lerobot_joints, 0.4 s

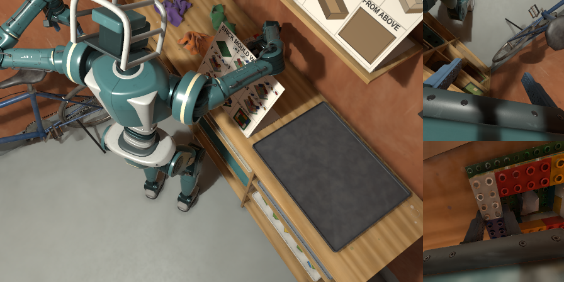R joints 95 40 -124 64 109 -65 55, 564 -340 51, 0 1 -100, 59 81 1, 31. L joints 91 115 -63 135 110 -110 23, 200 424 277, 0 0 -100, 0 100 0, 110. Torso joints 415. Base. Camera -480 -507 1320, 39 17 -91, 39 -92 0
{"right_j1.pos": 95.3, "right_j2.pos": 39.7, "right_j3.pos": -124.0, "right_j4.pos": 64.3, "right_j5.pos": 108.8, "right_j6.pos": -64.6, "right_j7.pos": 55.1, "right_grip.pos": 28, "left_j1.pos": 91.4, "left_j2.pos": 114.9, "left_j3.pos": -63.0, "left_j4.pos": 134.9, "left_j5.pos": 110.2, "left_j6.pos": -109.8, "left_j7.pos": 23.4, "left_grip.pos": 100, "t1.pos": 414.7, "forward.pos": 0.0, "left.pos": 0.0, "turn_left.pos": 0.0}

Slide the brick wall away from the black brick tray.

{"right_j1.pos": 95.3, "right_j2.pos": 39.7, "right_j3.pos": -124.0, "right_j4.pos": 64.3, "right_j5.pos": 108.9, "right_j6.pos": -64.6, "right_j7.pos": 55.1, "right_grip.pos": 21, "left_j1.pos": 91.4, "left_j2.pos": 114.9, "left_j3.pos": -63.0, "left_j4.pos": 134.9, "left_j5.pos": 110.2, "left_j6.pos": -109.8, "left_j7.pos": 23.4, "left_grip.pos": 100, "t1.pos": 414.7, "forward.pos": 1.4, "left.pos": 2.7, "turn_left.pos": 0.0}
